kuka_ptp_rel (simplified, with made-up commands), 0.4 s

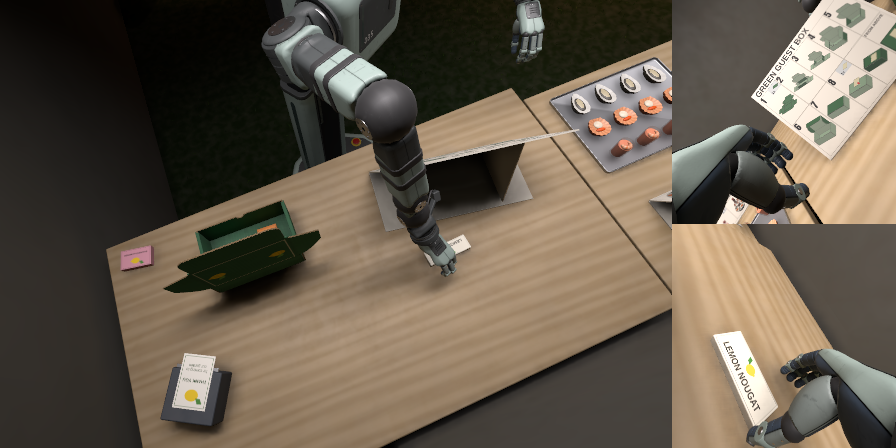R joints 115 17 -1 104 -2 24 -8, 521 -278 821, -3 7 -100, 99 -15 -4, 68, tips 12 -1 104, 18 79 105, 3 79 106, -10 79 102. L joints 129 97 49 132 39 -3 -100, 402 258 974, 18 -18 -97, -68 69 -26, 31, tips 12 -18 104, 18 -61 105, 3 -61 105, -11 -61 102. Torso joints 757. Base. Camera 516 -605 1732, -26 25 -93, 80 60 -6

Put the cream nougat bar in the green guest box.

R: PTP_REL {A1 -4.37, A2 -1.75, A3 2.07, A4 -2.41, A5 1.46, A6 2.22, A7 1.93}
R: GRIP(67.8)
